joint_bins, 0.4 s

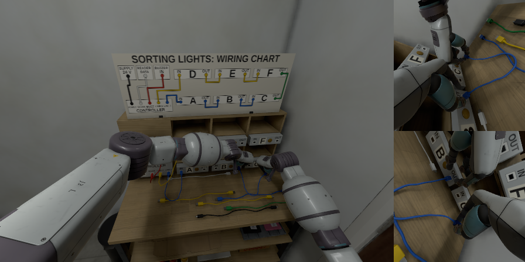R joints 38 29 -8 92 20 -68 -24, 796 -418 63, 20 -42 -88, 91 41 1, 2, tips 22 42 153, 24 73 155, 9 56 79. L joints 96 3 -107 65 61 -26 -2, 833 -269 87, 49 4 -87, -21 98 -7, 15, tips 21 -33 153, 23 -83 155, 9 -54 93. Torso joints 539. Base. Head 0 29. Camera 157 0 695, 88 0 -48, 0 -100 0

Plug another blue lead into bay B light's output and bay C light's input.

129 140 123 125 170 138 87 0 129 136 125 130 120 124 128 128 128 127 131 133 140 102 108 160 32 128 128 128 128 128 128 128 128 128 128 128 128 128 128 128
